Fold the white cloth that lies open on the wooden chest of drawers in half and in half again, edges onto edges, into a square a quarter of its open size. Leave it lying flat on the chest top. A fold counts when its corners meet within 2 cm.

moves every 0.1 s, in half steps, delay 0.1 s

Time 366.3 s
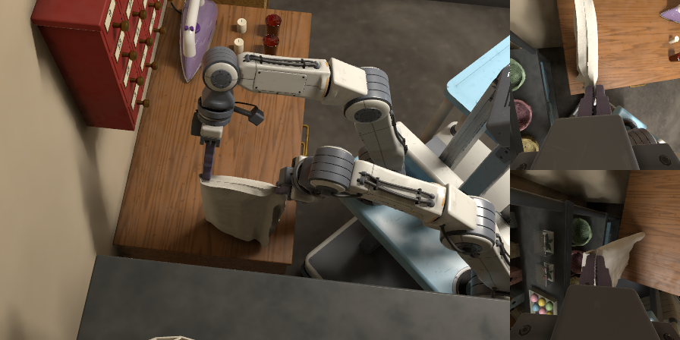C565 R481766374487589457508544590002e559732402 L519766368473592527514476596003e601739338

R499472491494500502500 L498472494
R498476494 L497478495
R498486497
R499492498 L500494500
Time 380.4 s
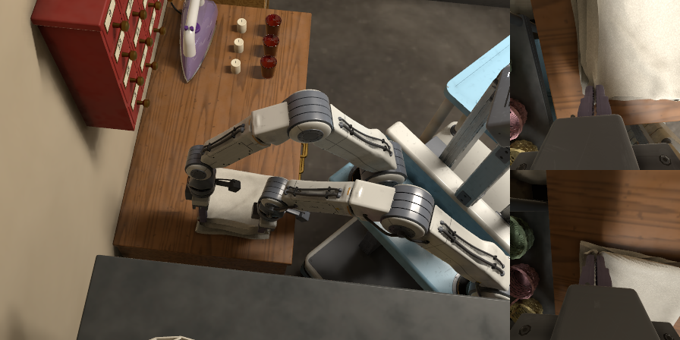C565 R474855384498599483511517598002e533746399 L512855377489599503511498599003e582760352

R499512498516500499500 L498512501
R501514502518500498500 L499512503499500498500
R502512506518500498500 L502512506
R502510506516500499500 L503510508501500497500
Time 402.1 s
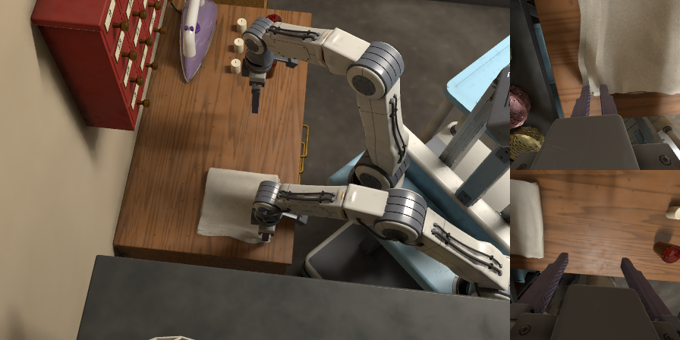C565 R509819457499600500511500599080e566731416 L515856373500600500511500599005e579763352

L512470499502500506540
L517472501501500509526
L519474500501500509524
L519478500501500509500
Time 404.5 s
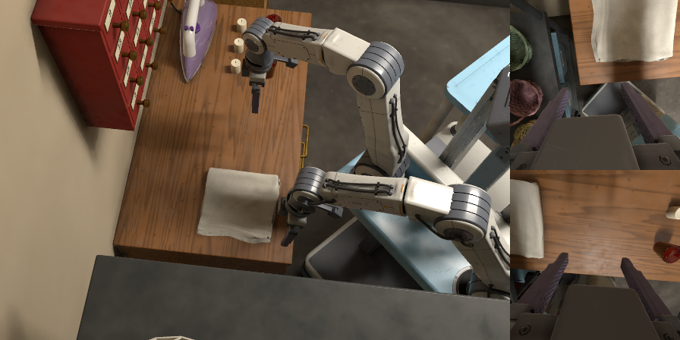C565 R509819457499600500511500599080e566731416 L527824367487599502511500599078e601740344

L507474496
L503484498
hold
hold
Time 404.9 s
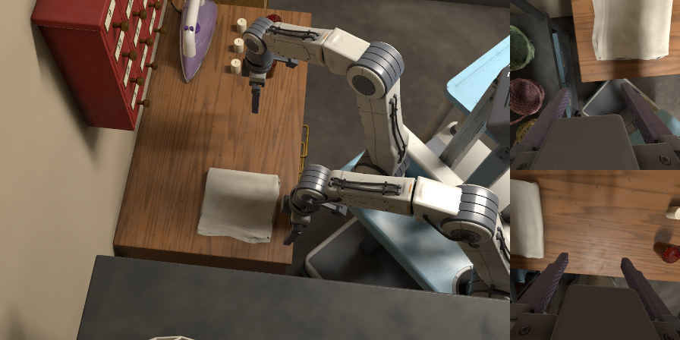C565 R509819457499600500511500599080e566731416 L528820367486599502511500599078e604739343

hold
hold
hold
hold
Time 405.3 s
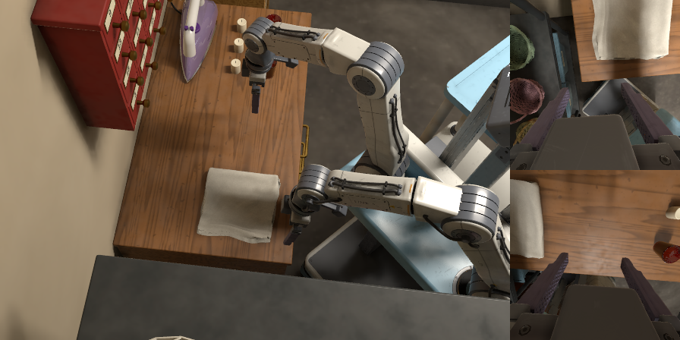C565 R509819457499600500511500599080e566731416 L528820367487599502511500599078e604739343

hold
hold
hold
hold
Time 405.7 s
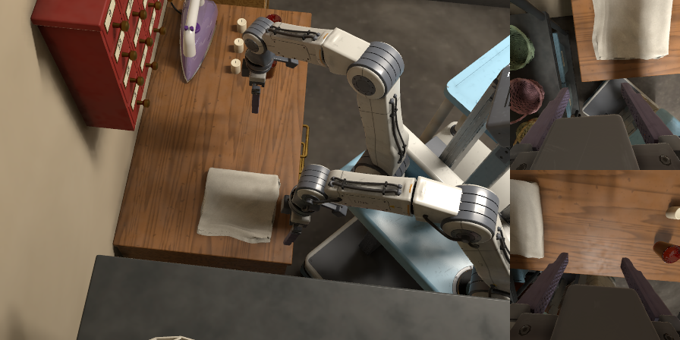C565 R509819457499600500511500599080e566731416 L528820367487599502511500599078e604739343

done
